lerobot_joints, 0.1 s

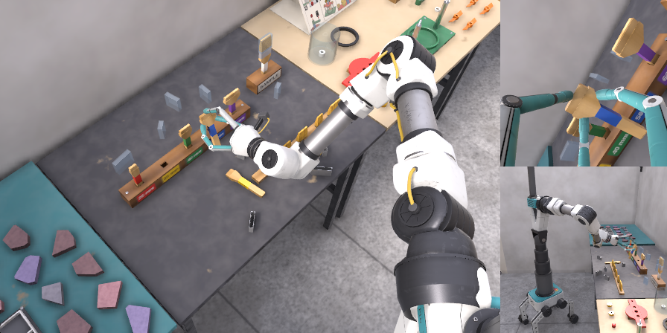R joints 47 93 -96 117 -22 -69 -48, 498 -640 157, 70 -64 -32, -22 23 -95, 38, tips 0 -24 199, 23 13 199, -22 14 199. Torso joints 369. Base. Camera 307 160 1188, 5 -53 -84, -100 -10 0
{"j1.pos": 47.0, "j2.pos": 92.5, "j3.pos": -95.8, "j4.pos": 116.7, "j5.pos": -21.6, "j6.pos": -68.5, "j7.pos": -47.5, "grip.pos": 22, "thumb_x.pos": 0.0, "thumb_y.pos": -24.0, "thumb_z.pos": 198.9, "index_x.pos": 22.8, "index_y.pos": 13.5, "index_z.pos": 198.8, "middle_x.pos": -21.8, "middle_y.pos": 13.6, "middle_z.pos": 199.1, "t1.pos": 369.3, "forward.pos": 0.0, "left.pos": 0.0, "turn_left.pos": 0.0}

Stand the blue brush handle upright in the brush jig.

{"j1.pos": 43.4, "j2.pos": 88.4, "j3.pos": -98.8, "j4.pos": 103.4, "j5.pos": -40.0, "j6.pos": -74.6, "j7.pos": -33.8, "grip.pos": 13, "thumb_x.pos": 0.0, "thumb_y.pos": -14.9, "thumb_z.pos": 196.9, "index_x.pos": 10.3, "index_y.pos": 5.0, "index_z.pos": 194.8, "middle_x.pos": -8.5, "middle_y.pos": 5.4, "middle_z.pos": 195.1, "t1.pos": 369.3, "forward.pos": -0.2, "left.pos": -0.1, "turn_left.pos": 0.0}
